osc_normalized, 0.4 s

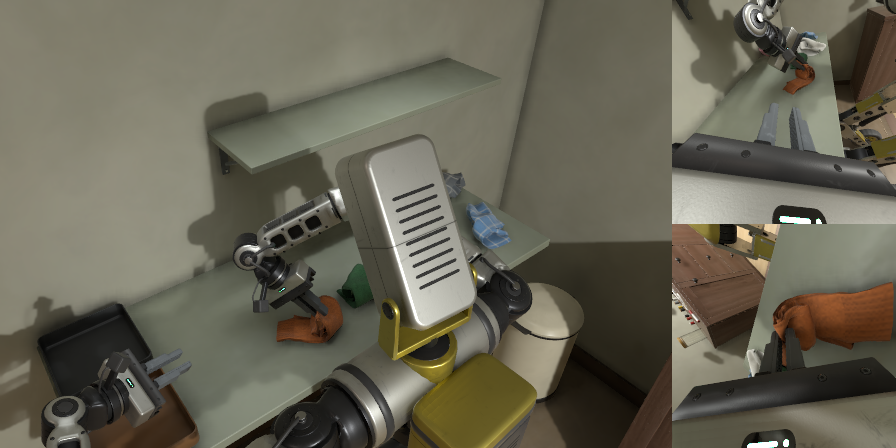R 348 -38 63, -50 -46 -73, 54 50 -68, 7. L 353 275 141, 20 -94 -28, -91 -8 -40, 17. Base. Camera -303 468 917, 61 -52 -60, -65 -76 0

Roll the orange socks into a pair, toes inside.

[0.032, 0.059, -0.002, -0.053, 0.052, 0.070, 0.92, 0.000, 0.000, 0.000, 0.000, 0.000, 0.000, 0.68, 0.000, 0.000, 0.000]
